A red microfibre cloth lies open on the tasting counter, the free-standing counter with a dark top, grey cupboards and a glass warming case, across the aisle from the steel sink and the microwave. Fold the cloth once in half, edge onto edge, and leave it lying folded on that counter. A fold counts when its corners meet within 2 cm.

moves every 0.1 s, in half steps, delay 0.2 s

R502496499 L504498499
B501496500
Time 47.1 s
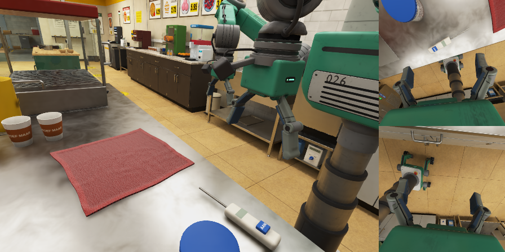C524 R530551432500600500456500590116e546467509 L531538329500600500455500590116e608448319

B505487500
B511474500
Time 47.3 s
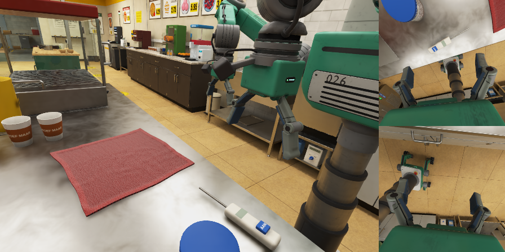C524 R530551432500600500456500590116e546467509 L531538329500600500455500590116e608448319

B516461500
L490498514 B519450500
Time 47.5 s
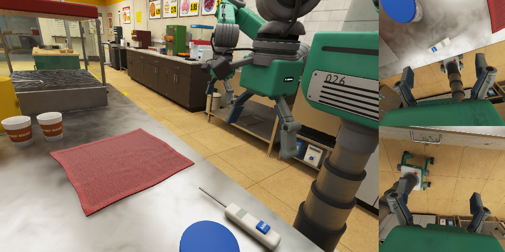C524 R529550433500600501456499590116e545467511 L529538330500600500455500589116e606448320

R493504517 B522443500
B523441499
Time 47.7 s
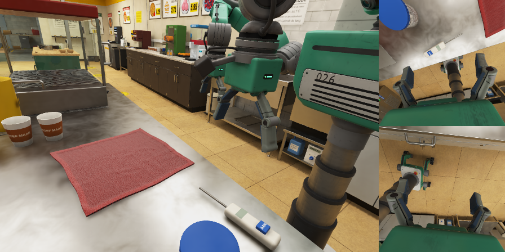C524 R524550436500600501456499590116e539467517 L525538333500600501455499589116e600448326

B523443499
B521448500
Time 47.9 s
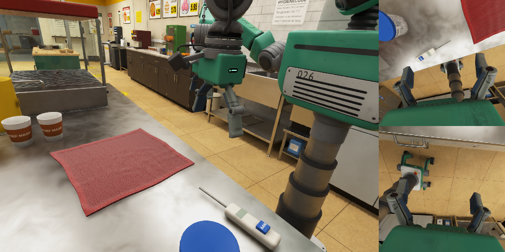C524 R511551450500600500456500590116e529468526 L511538347500600500455500590116e590448335

B518456500
B514466499
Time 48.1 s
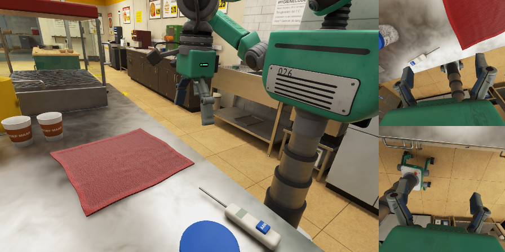C524 R500552460501600499456501590116e520468535 L500538357501600499456501590116e580448344

B510477499
B505489500
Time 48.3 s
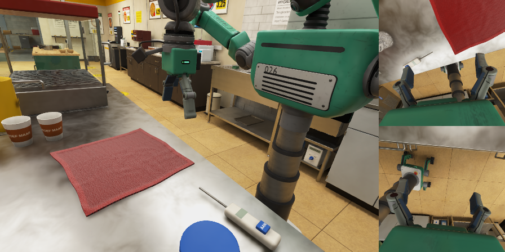C524 R493552467501600499456501590116e511467542 L493538364501600499456501590116e573448351

hold
hold
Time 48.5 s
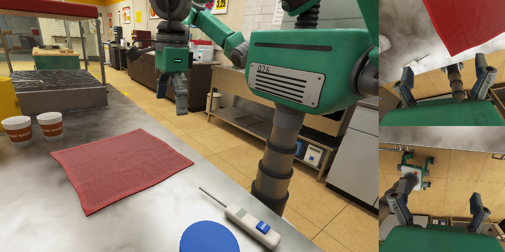C524 R489551469501600500456501590116e507466544 L490538366501600499456501590116e568447354

hold
hold
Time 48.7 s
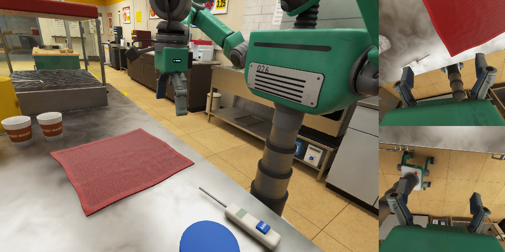C524 R490551468500600500456500590116e506466544 L490538365501600500456501590116e568447354

hold
hold
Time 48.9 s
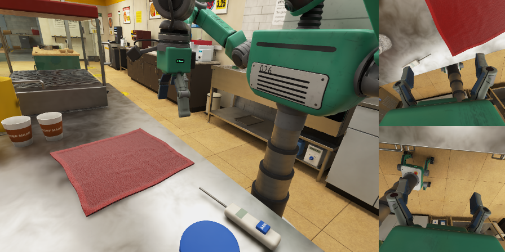C524 R491551467500600501456500590116e506466544 L491538364500600500456500590116e568447354

hold
hold
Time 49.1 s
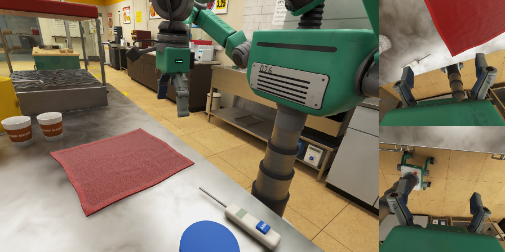C524 R490551468500600500456500590116e506467545 L491538365500600500456500590116e568448354

hold
hold
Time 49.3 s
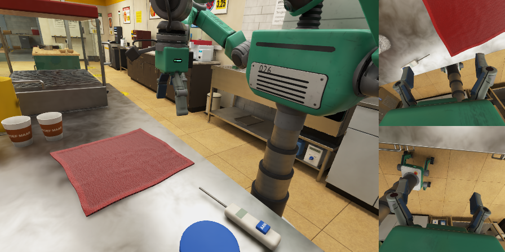C524 R490551469500600500456500590116e506467546 L490538366500600500456501590116e567448355

R490496485499498502460 L494498492499498504460 B500500500
R471496469497498505460 L483498485497498505460
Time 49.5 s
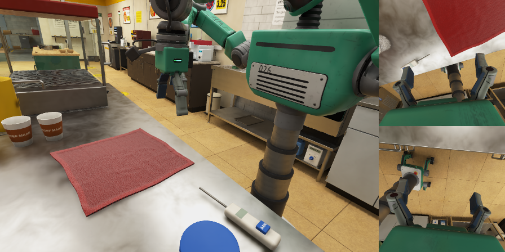C524 R490551469500600500456500590116e506467546 L490538366501600500456501590116e567448355

R449498449494496509460 L469500475494496509460
R435500433493494512500e466492441 L461502469493494511500
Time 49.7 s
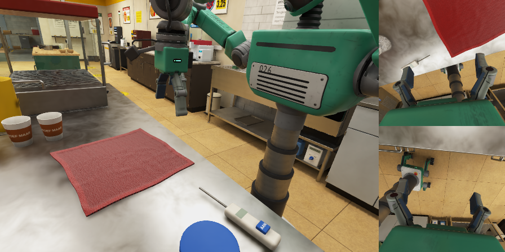C524 R488551467499600499455500589116e506467545 L489538365499600499455500589116e567448355

R429500425493492512460e463498438 L455504465493492512500
R429500425490492514460e465502439 L457508466493494512460
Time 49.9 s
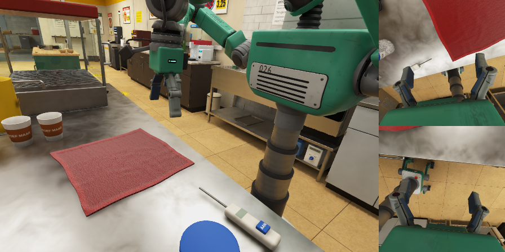C524 R482551461496600497454501589102e503465540 L485538362496600496454501589115e566449356

R428500427490494514462e467504439 L459512468490494514460
R428502427490494514500 L458514470490494514468
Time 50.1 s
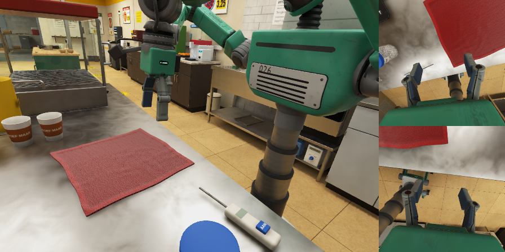C524 R474552453492600495451501587073e499464533 L480539358492599494451502587073e564451356

R428504427490494514500 L458518470492492514500
R428506427490492514500 L459520468492492514500
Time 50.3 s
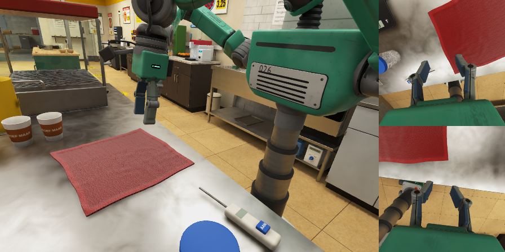C524 R466552445488599491449502586038e496464526 L475541355488599490449502586045e562453357

R428508427490492514500e469524440 L463524469491494512500
R428508427490494514500e468532442 L464528472491494512500
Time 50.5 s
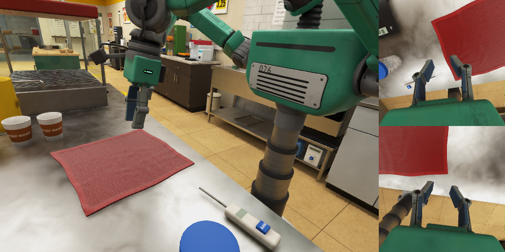C524 R458553438484598487447502585038e493465519 L470543352483598487447502584038e559456358

R428510429490494514500e470534440 L466530474492494514500e474540497
R428514429490494514500e473536437 L467532475492494514500e474542489
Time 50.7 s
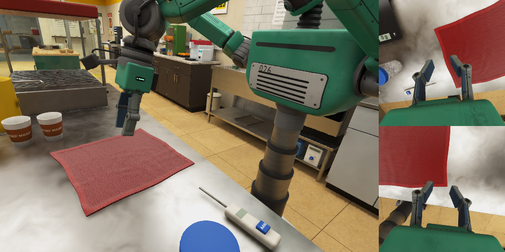C524 R451554430480597484445502583038e490466513 L466546349480597483445503583038e557459358

R430516428490494514500e473540437 L470534473492494514500e475544487
R430518428490492514500e476544436 L471538476490492514500e473546493
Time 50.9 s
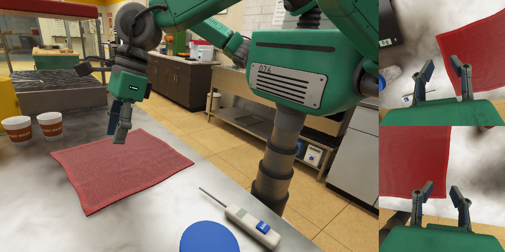C524 R444555424477596481443502582038e487470506 L463549347477595481443503582038e555463358

R430520429490492514500e478550436 L473542476491492512500
R432522430490494516500e478556434 L477544479493494512500
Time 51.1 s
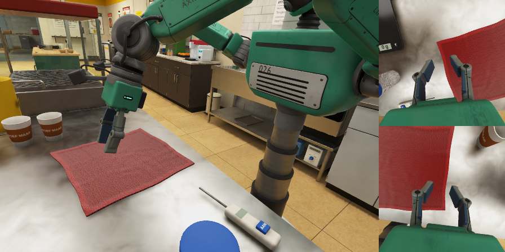C524 R435558415473593477441503580038e485473500 L458554343472593476441502580038e552467357

R432526430490494516500e481564433 L478544482492494514500e477548500
R433530432492492514500e485572432 L480544482492494514500e476550496
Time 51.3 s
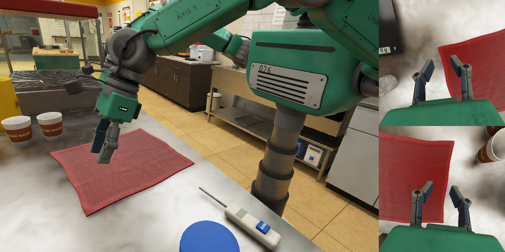C524 R427561407469591473438503579038e483478493 L455559341469591472438502579038e550471357

R435536435492492514500 L484548483491494512500e478554498
R436542437490494514500 L486548484491492512500e479554503
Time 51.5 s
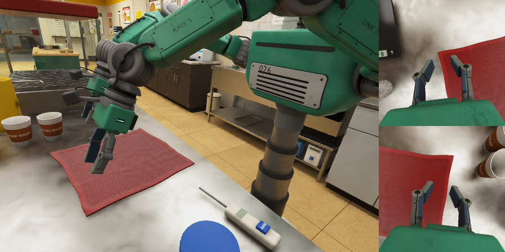C524 R420564400465589469436502577038e481483486 L452564339465588469436501577038e548475357

R443546443490494514500 L489548489493494512500e481552503
R453544452493496512500 L490540489493496512500e483548502
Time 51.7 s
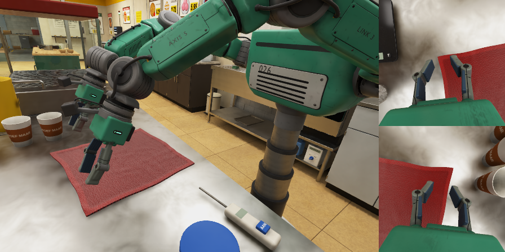C524 R414567395463587467434501576038e480491479 L451568338463586466435501576038e546479357

R470534467495496511500 L496528493494496509500e488540499
R482522481496498507500 L501518496497496505500e490532497
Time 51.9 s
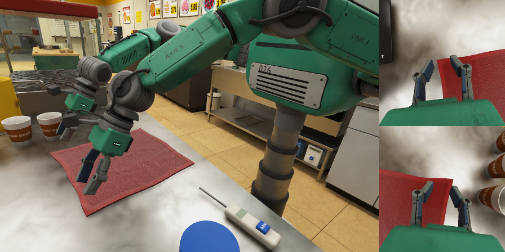C524 R406574387460584462432501574038e479500473 L449575336459583462433501574038e544483358

R493508494
L504500499
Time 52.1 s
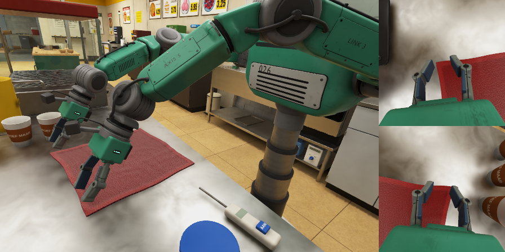C524 R403578384458582461431500573038e480507467 L448578335458581460432500573038e543487358

L504496499
hold
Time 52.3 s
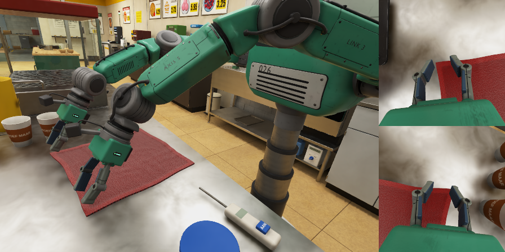C524 R402579383458581460432500573038e480509466 L448579335457581460431500573038e543488358

hold
hold
R506494500 L504496499
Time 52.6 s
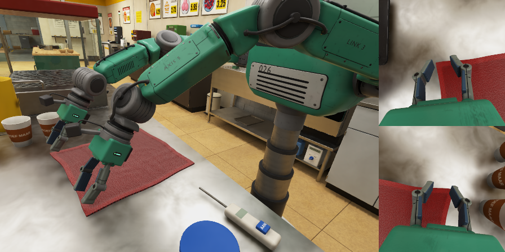C524 R402579383457581460432500573038e480509466 L448579335457581460431500573038e543488358

R510492501 L506494500
R510492501 L509494498
hold
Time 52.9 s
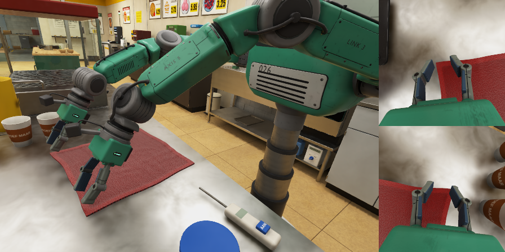C524 R402579383457581460432500573038e480509466 L448579335457581460431500573038e543488358

hold
L502496501
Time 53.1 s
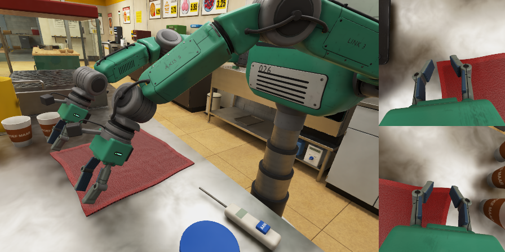C524 R403578383457581460432500573038e480508466 L448578335458581460431500573038e543487358

L502498501
R500506506 L499508504
R493522511 L496522507e490542485
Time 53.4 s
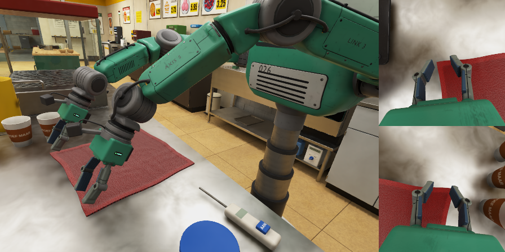C524 R403578383457581460432500573038e480508466 L448578335457581460431500573038e543487358

R491534512 L496534507e489552478
R497536505 L498536501e491550479
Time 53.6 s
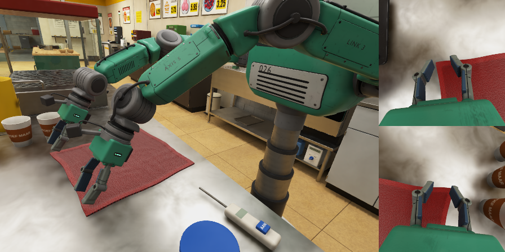C524 R403579384457581460432500573038e480509466 L448579335457581460431500573038e543488359

R503528503 L502528501e494542484
R506514502499498502500 L504514501e495532486
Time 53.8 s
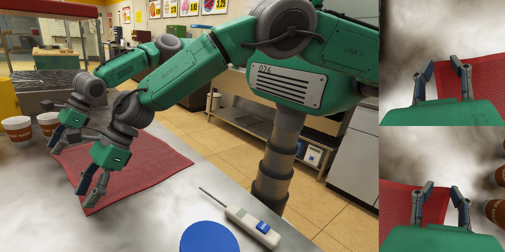C524 R401584385458581460432500573038e480512466 L447584337458581460431500573038e542492357

R508506502 L506506502e496524491
R506504502
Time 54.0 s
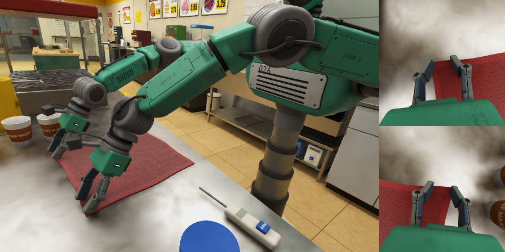C524 R400587385457581460431500573038e480515465 L446587337457581460431500573038e542495355

hold
hold
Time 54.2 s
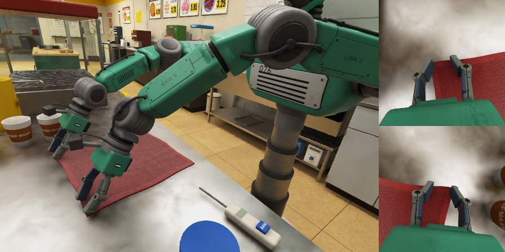C524 R401587385457581459431500572038e480516466 L447587337457581459431500573038e541496355

R515504490500500500490 L494504509500500500490
R524502481500500500490 L487504517500500500490
R521502483502500499490 L490504516501500498490
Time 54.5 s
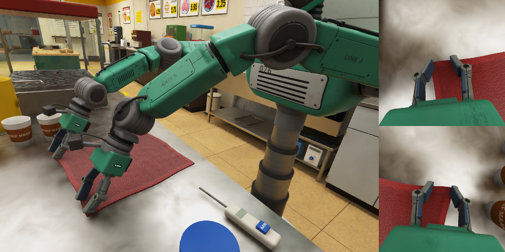C524 R401587385457581459431500572038e480516465 L447587337457581459431500573038e541496355

L498504508502500499490
R507502498500500500490 L503504503502500501490
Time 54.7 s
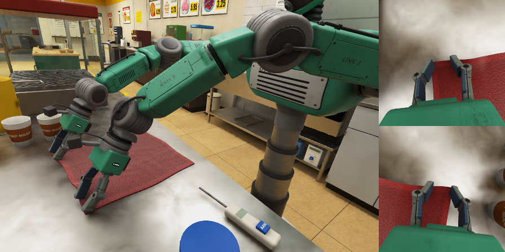C524 R402587384457580459431500572038e481515465 L445587338457581459431500573035e541498356

R506502500500500500490 L504502501500500500490
R506502500500500500490 L504502501500500500491
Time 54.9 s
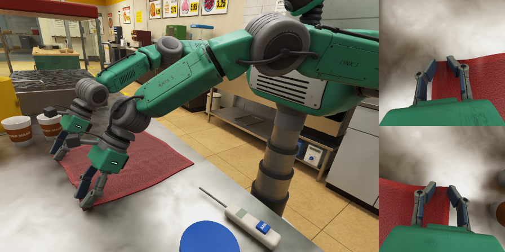C524 R403587383457581460431500572028e481515464 L444587339458581459431500572025e541499356

R506502500500500500490 L504502501500500500493
R506502502500500500490
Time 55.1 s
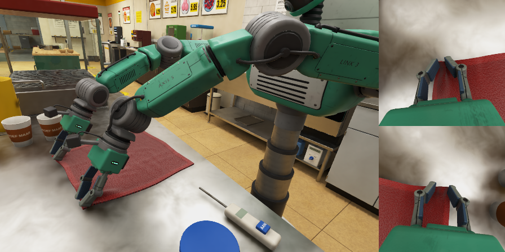C524 R403587383457581459431500573028e481514464 L444587339457581459431500572015e541499356

R506502502501500498491
R506502502501500498491
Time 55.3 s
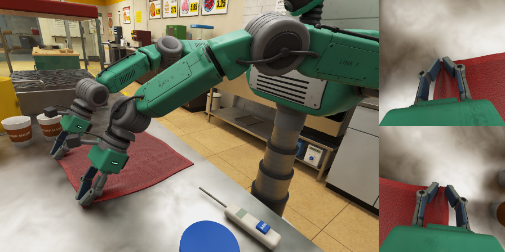C524 R403587383457581459431500573018e481514464 L444587339457581459431500572008e541499356

R506502500502500501491
hold
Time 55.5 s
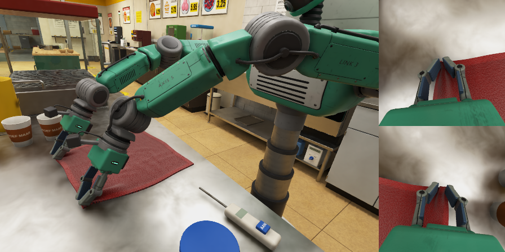C524 R403587383457581459431500573018e481514464 L444587339457581459431500572008e541499356

R506502500500500500495
R504502501501500498495
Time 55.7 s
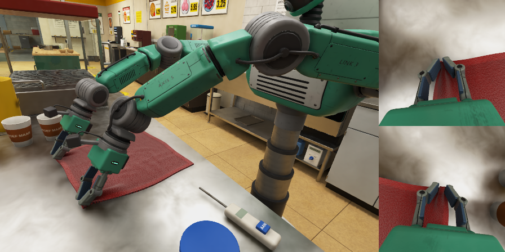C524 R403587383457581459431500573010e481514464 L444587339457581459431500572008e541499356

hold
L504502499
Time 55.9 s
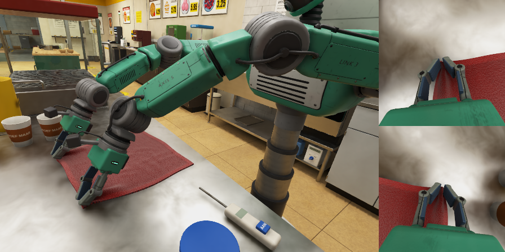C524 R403587383457581459431500573006e481514464 L444587339457581459431500572008e541499356

R506498502 L504500499
R508486502 L506486502
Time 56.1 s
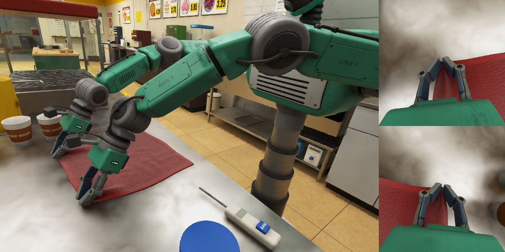C524 R403587383457581460431500573006e481515464 L444587339457581459431500572008e541499356

R511470505 L511468505
R518442511499500502490 L519442513e510458484
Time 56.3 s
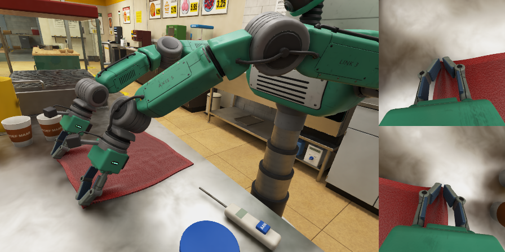C524 R403587383458581460431500573006e481515464 L444587339457581459431500572008e541499356

R530420520 L529420522e519436482
R543410532 L543412532e523422490
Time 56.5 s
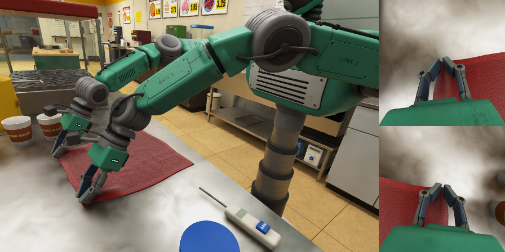C524 R404585383458581460431500573006e480512465 L445585340458581459431500572007e541496357

R555418542e499420560 L556420544e528420497
R565434553e505424568 L566436555e531426500
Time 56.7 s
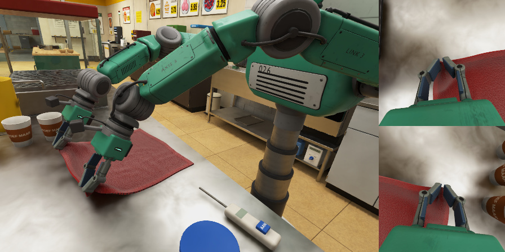C524 R406577385457580459431500573006e480503470 L447577342457581459431500572007e543488355

R571454558e509430567 L573456561e530438504
R577478562e513438559 L579480567e523454506
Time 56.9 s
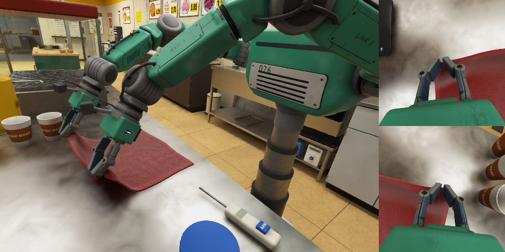C524 R411569389456580459431500573005e480492477 L453569346457581459431500572007e547478355

R580502565e515452552 L581504567501500498500e514476495
R578526564e511472544 L578528564e504498493
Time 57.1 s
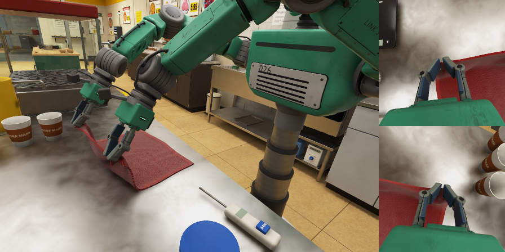C524 R418564396457580459431500573005e481484484 L460564353457581459431500572007e550470356

R573542559e503492542 L575542561e494514492
R570554556e494516546 L571552558e486528492
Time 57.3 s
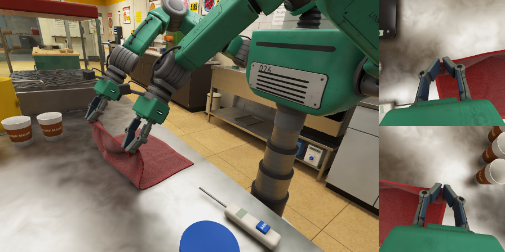C524 R426564403457580459431500573005e483477490 L468564360457581459431500573007e553466356

R566556555e488532551 L568554555e481536495
R560548547e490534547 L561548550e480540490
